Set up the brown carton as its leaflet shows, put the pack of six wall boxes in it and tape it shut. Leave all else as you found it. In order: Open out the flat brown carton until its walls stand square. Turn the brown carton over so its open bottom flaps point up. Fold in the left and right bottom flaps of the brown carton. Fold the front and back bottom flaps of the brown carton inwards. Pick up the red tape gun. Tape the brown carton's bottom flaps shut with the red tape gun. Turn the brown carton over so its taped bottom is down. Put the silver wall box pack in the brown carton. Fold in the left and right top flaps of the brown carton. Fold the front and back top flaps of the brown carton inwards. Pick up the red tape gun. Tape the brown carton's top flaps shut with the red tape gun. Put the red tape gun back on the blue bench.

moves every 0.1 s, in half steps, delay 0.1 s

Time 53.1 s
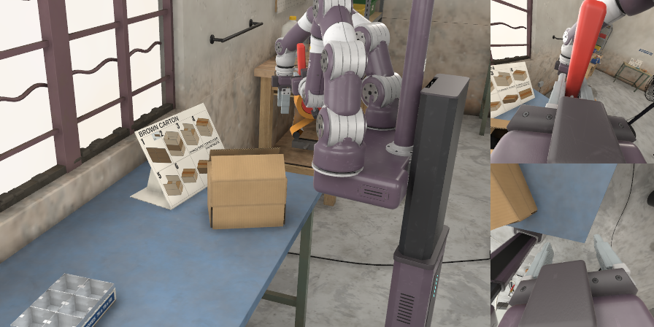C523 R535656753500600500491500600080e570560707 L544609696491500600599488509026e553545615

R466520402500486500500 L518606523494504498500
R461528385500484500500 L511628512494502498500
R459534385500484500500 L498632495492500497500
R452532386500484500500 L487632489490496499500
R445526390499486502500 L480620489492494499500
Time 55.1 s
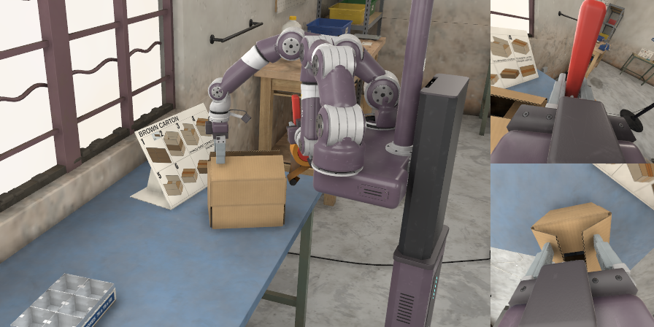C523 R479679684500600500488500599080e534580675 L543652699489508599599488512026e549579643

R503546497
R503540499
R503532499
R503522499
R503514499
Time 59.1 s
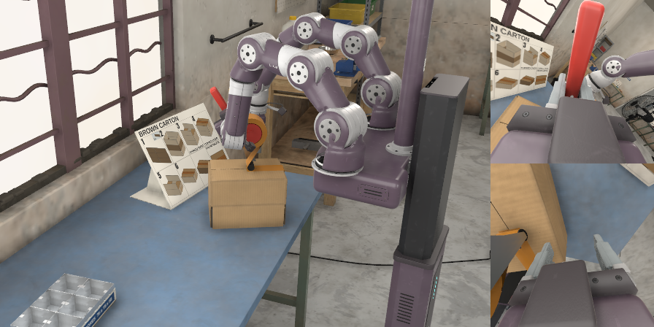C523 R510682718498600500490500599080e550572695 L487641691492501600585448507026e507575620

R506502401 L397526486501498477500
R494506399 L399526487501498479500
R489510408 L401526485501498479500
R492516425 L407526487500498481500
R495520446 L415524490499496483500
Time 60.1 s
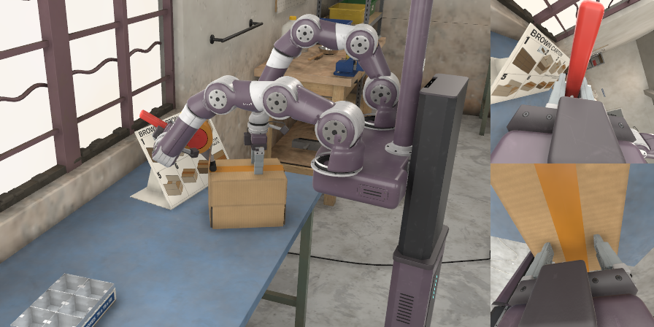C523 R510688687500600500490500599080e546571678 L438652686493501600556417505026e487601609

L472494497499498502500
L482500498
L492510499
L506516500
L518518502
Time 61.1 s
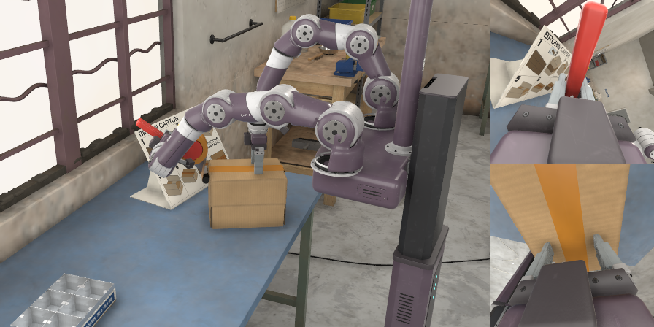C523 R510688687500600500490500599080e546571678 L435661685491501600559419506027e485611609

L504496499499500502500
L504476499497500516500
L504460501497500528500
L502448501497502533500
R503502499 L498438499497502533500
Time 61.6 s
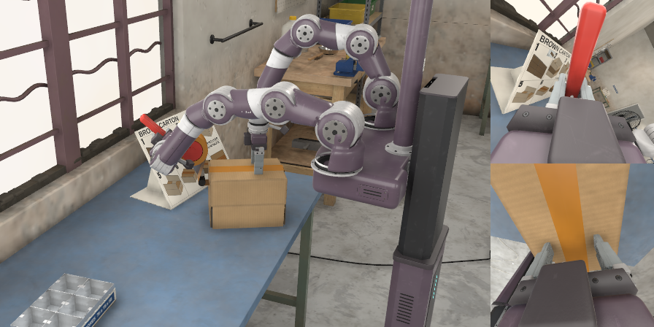C523 R510688687500600500490500599080e546571678 L436657685491502600571430508026e486609609

R503490499 L500432500497500533500
R503476499 L504426501497500533500
R503458503 L510422501497502533500
R503446510 L517424499497502533500
R501442515 L525426502498500535500
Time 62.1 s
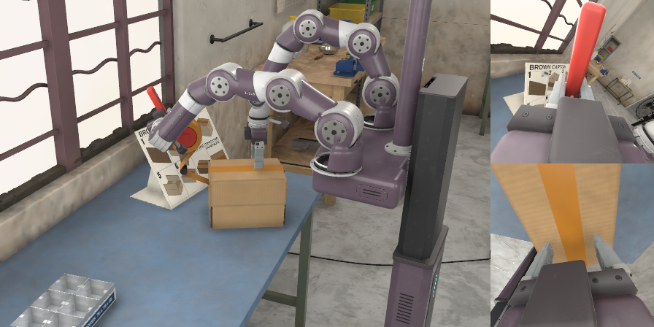C523 R510682688500600500490500599080e548567678 L436639685491502600590458509026e488592608

R501448517 L530434504499500534500
R500468513 L522460503498502518500
L508484501
hold
hold
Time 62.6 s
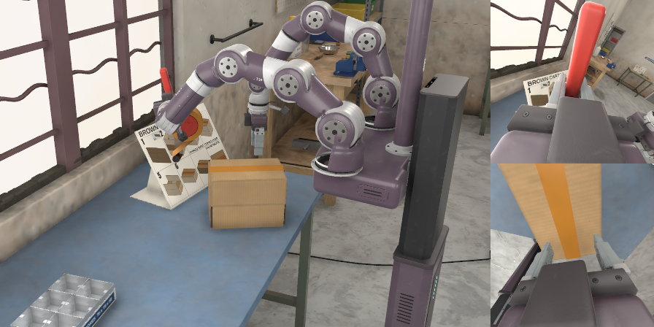C523 R510673691499600500490500599080e552561678 L441628686491502600597477509026e493580607

hold
hold
R507498498
R507498498 L506496500
hold
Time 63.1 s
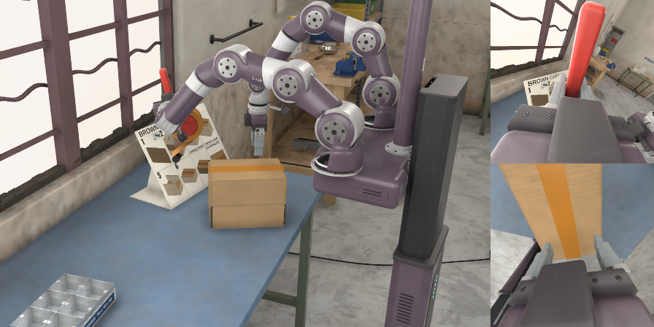C523 R510673691500600500490500599080e553561678 L440628686491502600597477509026e493580607

R503498499
L503496499
L503496499502500501500
R492498506502500507460 L503504492503494503500
R452502530511498531500 L501542473503472516500
R417502552519498555500 L497574453503450528500
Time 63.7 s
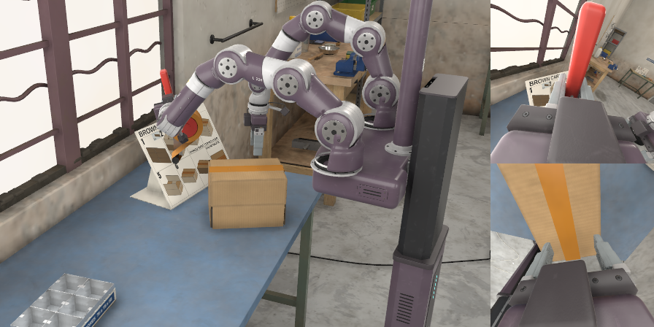C523 R509673691497600501490499599080e553561678 L441629685489501599597478511026e493580607

R413488557522504565500e506508508 L495584441495440528500e505524516
R421472553523508569500e520514505 L492580436485440520500e500508513
R426462549522510573500e513514500 L492578430472440514500e514514522
R431456548522510573500 L498578425464444507500
R428450551521512575500 L508584422454450493500
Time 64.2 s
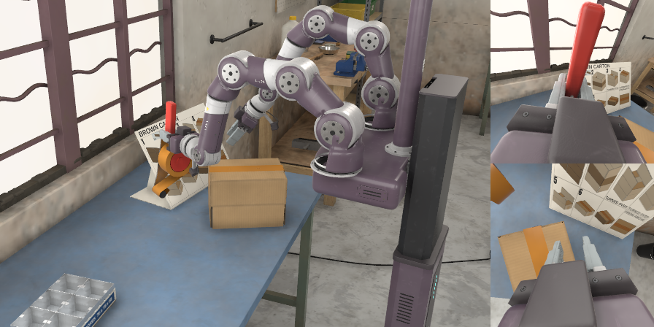C523 R485668707439576522504475597040e555564680 L438653667436505576576509564026e496585611

R426446555518512576500 L518594424448458478500
R427442560510510575500 L533600429453472463500
R430442563500508574500 L544606435457484452500
R448454554484498571500 L550606445460492444500
R467470541471484566500 L556600454462496438500
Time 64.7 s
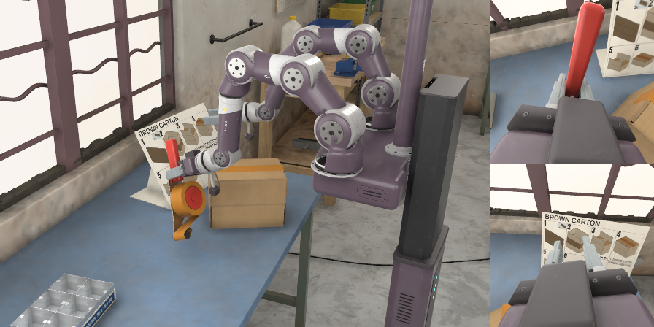C523 R466655722410524535530477593040e549580687 L444678649426549546562523575026e500582614

R488488528458470553500 L562594460463500436500
R506502515451462538500 L562586466464500439500
R521516505445456524500 L566590468463502436500
R530526498444452508500 L567592472466502440500
R539536492442452495500e527544550 L562598475469502447500e486538516
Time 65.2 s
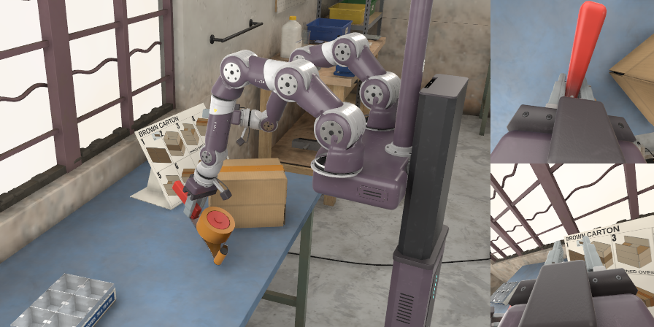C523 R463653728401492507505526596040e549599703 L460706638470593519571509570026e497586616

R544542488441454486500 L553596480474504457500
R550546483445458477500 L533576490485504476500
R555548483448460467500 L510546495
R560550480448462459500 L503528497503500499500
R558552480450466455500 L503516499
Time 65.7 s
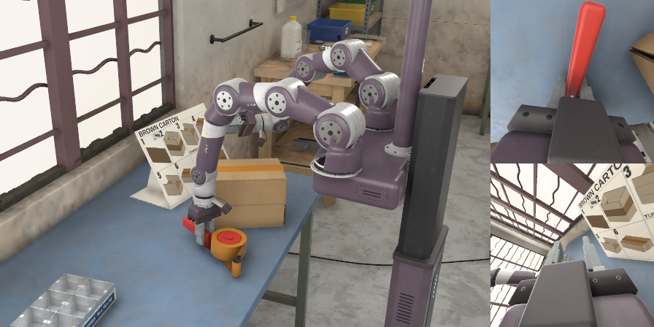C523 R476667725406503466481578560040e556607716 L470729634501600499574500567026e492606621

R560554480452470448500 L502508501
R560554480457472445500
R560554480459474440500 L501498498
R559554482463476436500
R556552483470480435500
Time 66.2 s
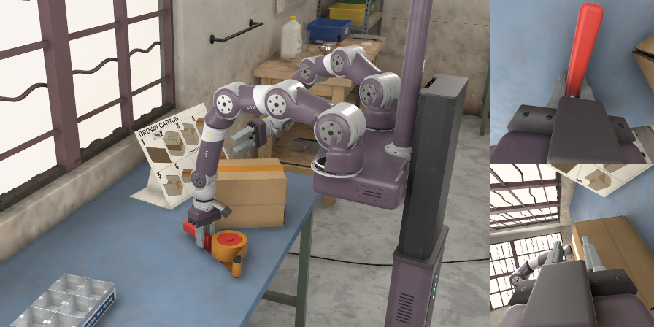C523 R492682720426525437516597519040e559611723 L470731634501600500574500567026e492609621

R554548485473480431500
R548542491478480429500
R540536495485482433500
R527520496493490458500
R510506497499496485500
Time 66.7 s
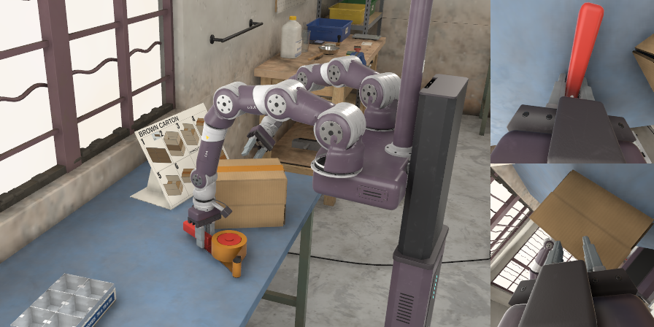C523 R504693718460544420568573507040e557618726 L470731634501600499574500567026e492609621

R503500497
hold
hold
hold
R499496497
R498496495
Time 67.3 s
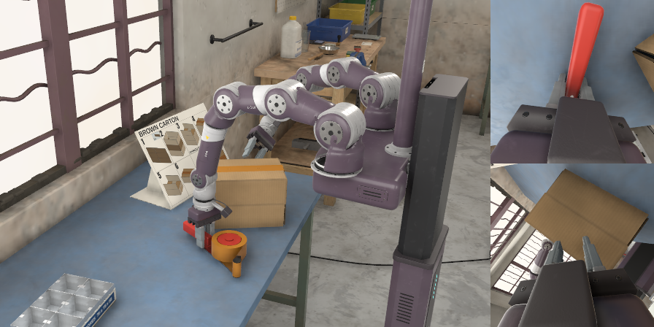C523 R505694718462545419570571507040e557619726 L470731634501600500574500567026e492609621

hold
hold
hold
L500500500501500503536
hold
hold
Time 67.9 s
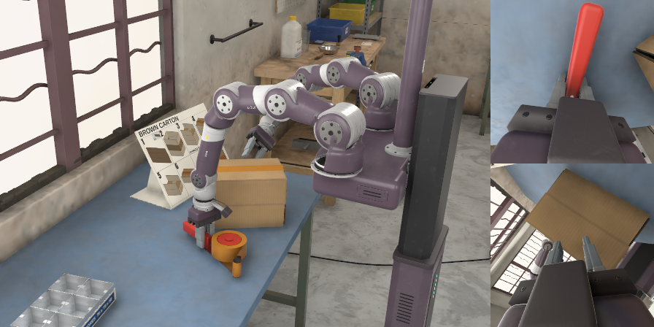C523 R504694718462545419570571507040e556619725 L470731634500600499574500567028e492609621

hold
L503486497
L503462497
L501436498
L501416498
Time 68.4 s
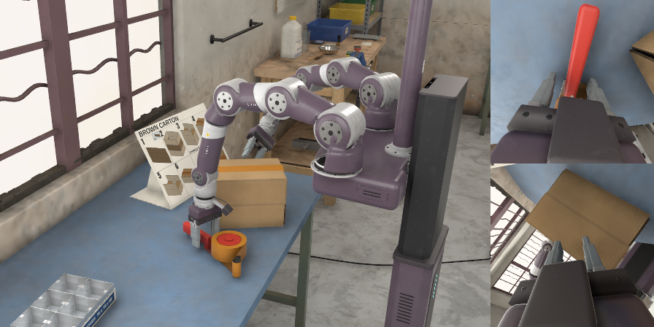C523 R504694718462545419570571507040e556619725 L470727634500600500574500567062e492605621

L503420499499484497478
L504446499496454494500
L508468501494434492500
L514474503492428493500
L523474506490430492500
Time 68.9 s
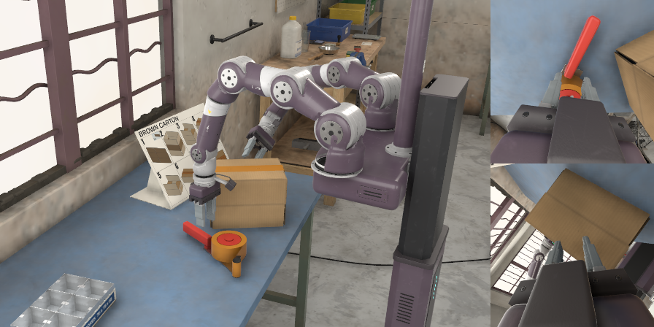C523 R505694718462545419570571507040e556619725 L471711635503600498551500586040e495590619

L533474509488432492500
L544474513491438497500
L561478521498448506500
L557484526514466522500
L538490524531484538500
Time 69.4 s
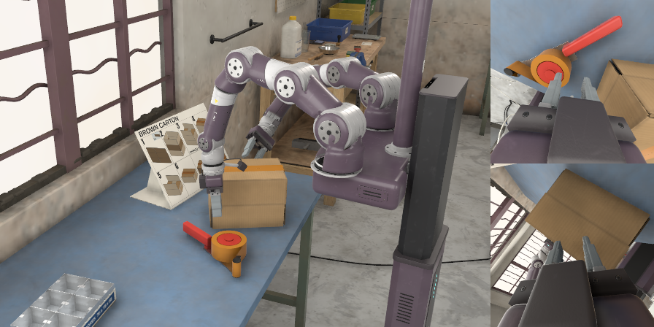C523 R504694718462545419570571507040e556619725 L482704638508600494492506600040e501584624

L525492519545494549500
L523490519550496551500
L531488521555488544500
L537488521559478533500
L538488517560470516500
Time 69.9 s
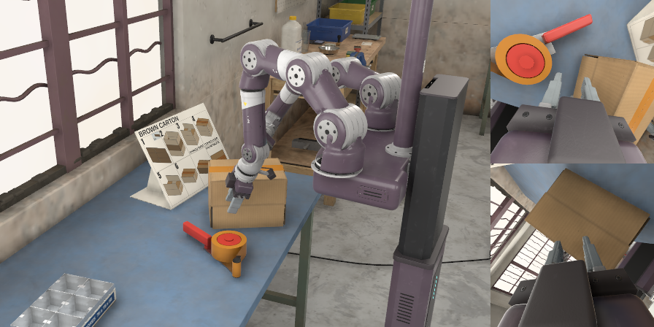C523 R505694718462545419570571507040e556619725 L491702645466588532486461591040e510581626

L535490514562466504500
L530490510561464494500
L527492507560464485500
L525492508558466478500
L525492508558468473500
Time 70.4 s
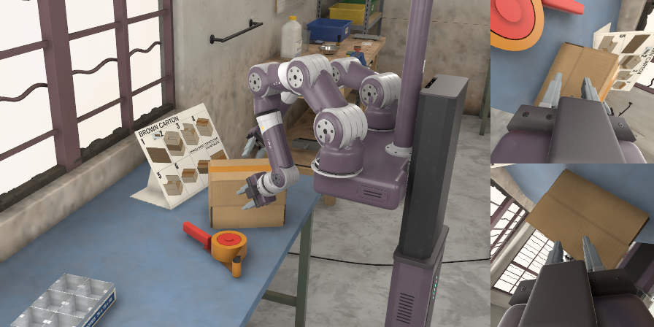C523 R504694718462545419570571507040e556619725 L500699649449562560461421548040e515598632

L523494508556470466500
L521494507553472461500
L517494506540478469500
L510498501518490485500
L503500499
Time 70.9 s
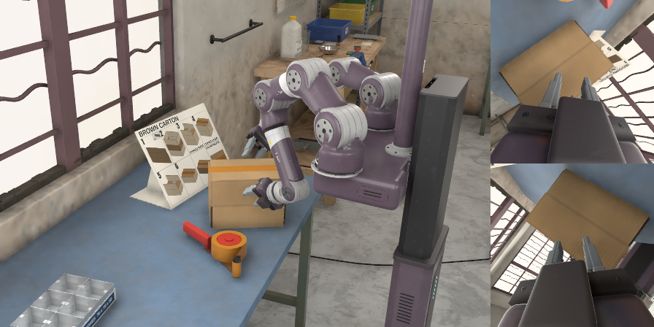C523 R504694718462545419570571507040e556619725 L506697652447546571430428495040e520609634

hold
hold
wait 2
L499500497
L497500497
hold
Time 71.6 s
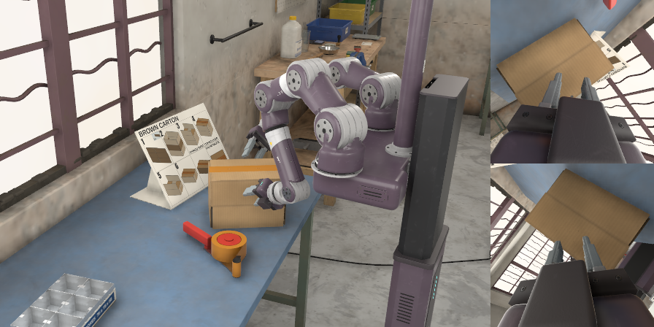C523 R505694718462545419570571507040e556619725 L505698652447546572429429493040e519609633

hold
hold
R486522480 L498510535
R471542462500502500500 L496520568
R478536461 L496516560
R489516469 L498506535
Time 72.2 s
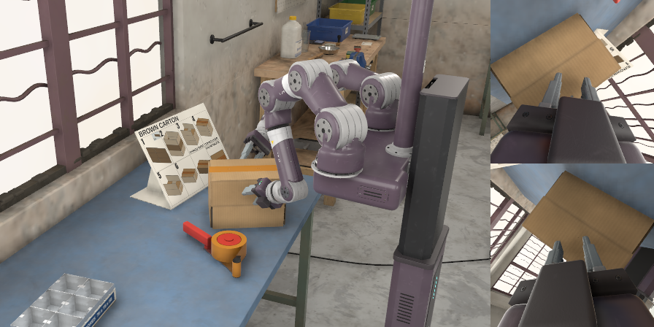C523 R501699714462545419570571507040e554624723 L505700660447546572430429493040e523609638

R498496480 L502494511
R502488482497500501500 L501484504501506503500
R512482472492504512500 L494478498506520513500
R522478461486508523500 L490476486509534524500
R529470451485510531500 L488470479512544532500
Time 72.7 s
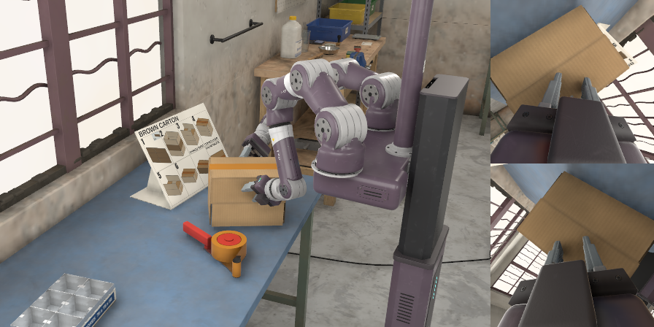C523 R500699711461545420569572507041e554621722 L504699663448544573431428494041e522609637

R535464442486510535500 L488464475516550535500
R538462437488508540500 L487460476521558539500
R540464433491506544500 L489462477521562543500
R538468433495502547500 L491466478522564548500
R533474433502498551500 L492472480523566550500
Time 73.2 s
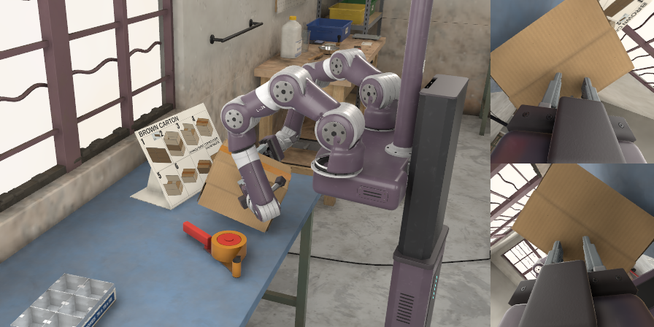C523 R509690701443521421540591494041e560616724 L501691654474519595457410507041e496614603

R528482438510492550500 L494482485523564550500
R523490445516486552500 L499488491522562552500
R513500456523478550500 L503498499522554554500
R505510466529474550500 L503510503520548558500
R501520477534472550500 L506520506517538561500
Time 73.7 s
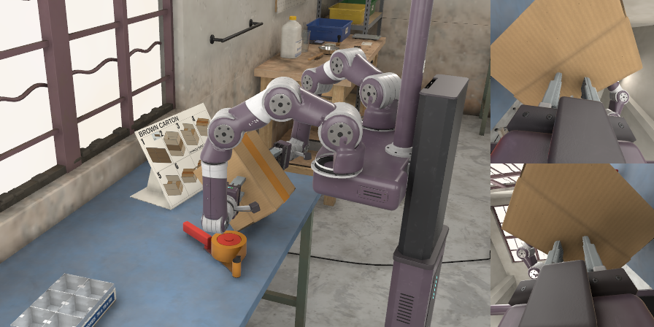C523 R517685688446499416487599507041e561620721 L497686648534498594512401494040e488619591

R498532489536472548500 L506530508517526563500
R492544497540472550500 L508544509516520565500
R489548501542472550500 L507548511513514566500
R486522504545472549500 L509524511509510566500
R485494507546472550500 L510494514505506567500
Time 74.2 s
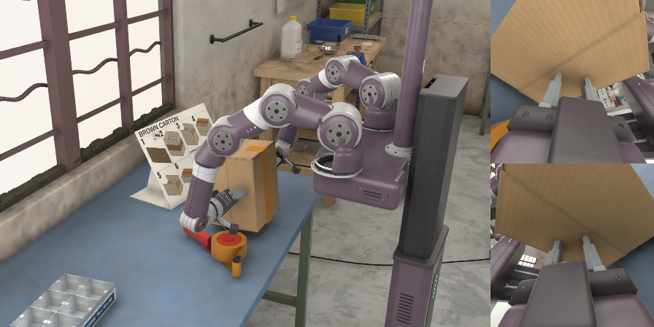C523 R516695689468511406439573529041e557629718 L497695648554511584561427470040e489625594

R484486509546470550500 L511488517502500568500
R482494511546472552500 L513492519500496568500
R479504512544474551500e494472479 L512502521494492566500e547436518
R476514515542476550500 L512512525493486565500
R476524515541478552500 L514520528491482563500
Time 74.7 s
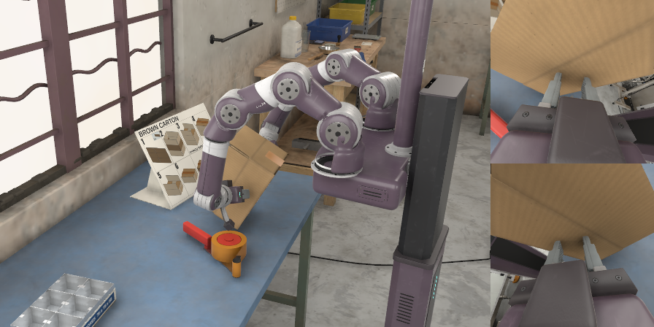C523 R512694695481539410407522529041e553619716 L497695651535540584593479471041e495605596

R476532513538482551500 L516528529488480559500
R476536513531484551500 L515532530487478557500
R476542513527486550500 L515538530486476552500
R480544510524490548500 L515540530486476548500e562528572
R480546508518492546500 L515542530486476546500
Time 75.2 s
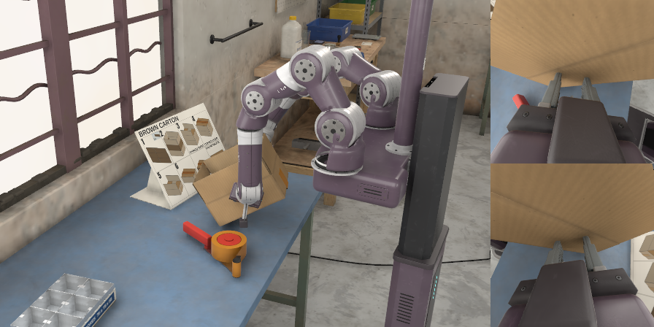C523 R505703704473557423406468509041e554620715 L500703656489557581594532491041e513601605

R480546508513492542500 L513542530485476544500
R481544506510494539500 L512538532486478540500
R486536504507496534500 L509530529488482534500
R489528501505498529500 L506520525492484529500
R494522494502498518500 L504514518496490518500e532532543
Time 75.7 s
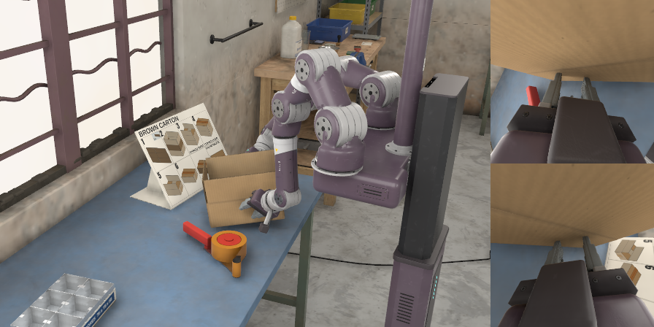C523 R500713710459556428423437496041e557633715 L503714661451557567578562504040e533614623

R500518487 L501512511
R503512486 L497506509
hold
hold
hold
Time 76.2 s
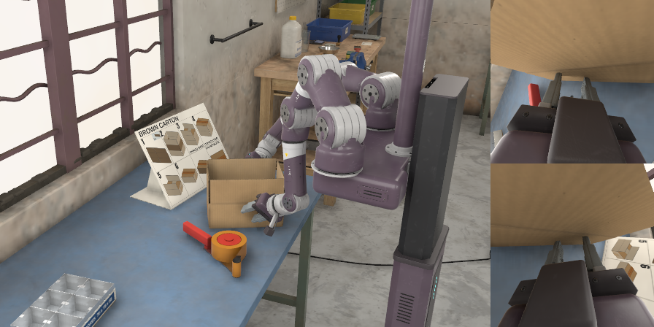C523 R499718711453553429430429493040e559639715 L504718662441554561571570507040e538619629

R500496506 L501494490
R500488525 L502488469
R505466542e504490527 L505474449e480482489
R513450542499504504510 L506456445503498497500
R504450533497522522500 L504454446512484477500
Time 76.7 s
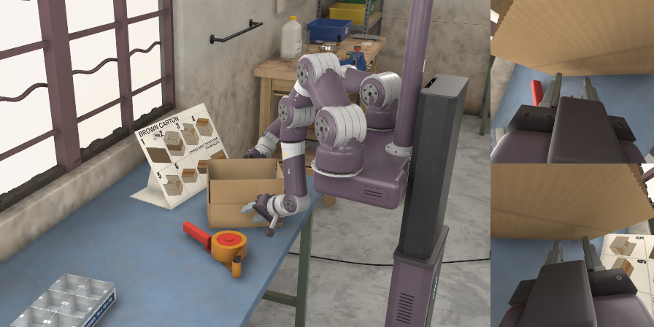C523 R499716715454552428430429493040e559639718 L504717658442553561571570507040e535616627

R492456518493540538500 L500456451520470454500
R485450512495550547500 L493446451519460443500
R483442511496552547500 L486438449512456441500
R483430513498554548500 L477428444494456443500
R482418511499556546500 L474424440474460445500
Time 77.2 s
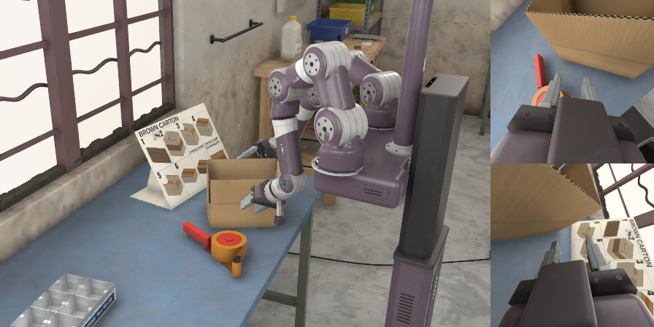C523 R497701723418528451459410517050e567629718 L503701643450568554587534537040e527593618

R480406508496558543500 L479430444462468445500
R479396506493558540500 L485438452456476445500
R477386500488560534500 L485440459452480441500
R478386490481560523500 L486440461454484442500
R479398476468558506500 L479426461461480448500
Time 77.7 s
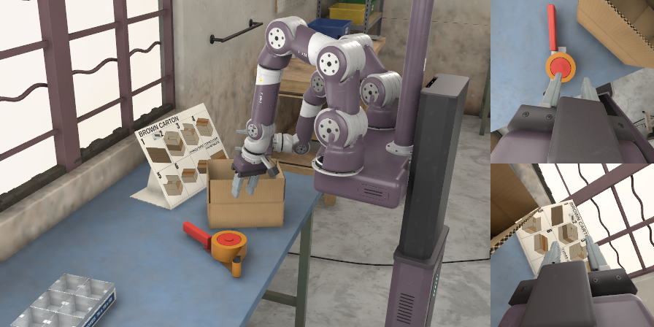C523 R491674726400492503508405530050e566615705 L498683630484598513583506555040e525561608

R481420462460548488500 L476412464471472462500
R486454447456532468500 L475406475492460493500
R492488438456516455500 L475412485509452522500
R498514438461504447500 L486442493510466520500
R501536441466496440500
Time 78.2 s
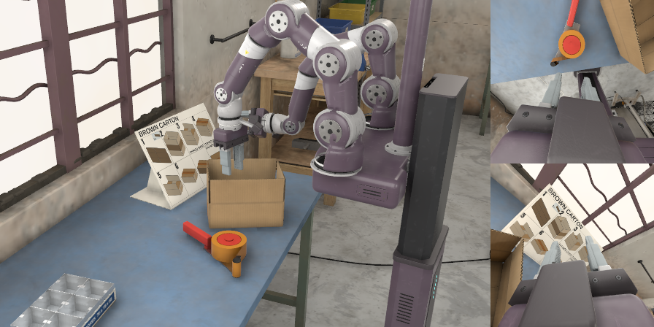C523 R486658717409514539510416554050e563583681 L491663623506600497566498575040e527549599

R500546451464494437500
R502548458463498436500
R507548462465502435500 L500500500500500500500
R512546464468502434500
R512544466470504435500
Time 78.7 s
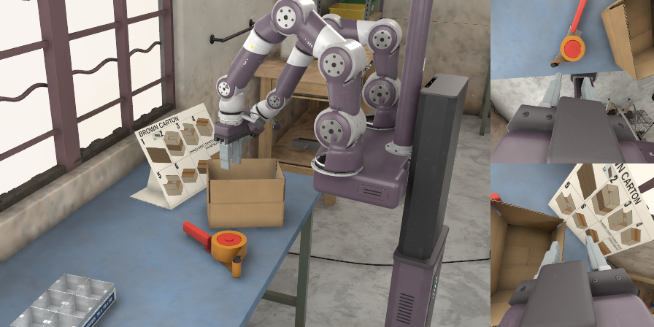C523 R487671703439576522467450580050e561570677 L490658623501600500558500581040e529548598

R510542472474504434500
R499536483480492434500
R492528491485482440500
R497514497491486465500 L502498501
R503502499498496489500
